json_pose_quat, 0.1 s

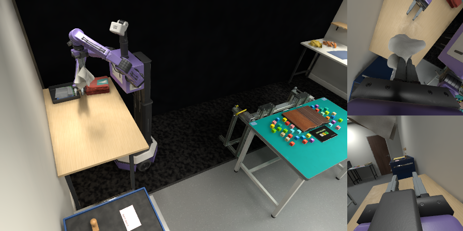R 458 -21 1068, 28 95 11, 96 -28 -1, 40. L 431 140 1392, 1 1 -100, -98 -20 -1, 6. Base. Camera 795 1629 2219, -48 -59 -65, -81 57 8
{"right": {"position": [0.458, -0.021, 1.068], "rotation": [0.449, -0.536, -0.398, -0.593], "gripper": 0.040}, "left": {"position": [0.431, 0.140, 1.392], "rotation": [0.004, -0.775, 0.632, -0.001], "gripper": 0.006}, "base": [0.000, 0.000, 0.000]}

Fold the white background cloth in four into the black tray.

{"right": {"position": [0.455, -0.019, 1.066], "rotation": [0.462, -0.523, -0.395, -0.598]}, "left": {"position": [0.428, 0.135, 1.384], "rotation": [0.000, -0.823, 0.569, -0.001], "gripper": 0.000}}
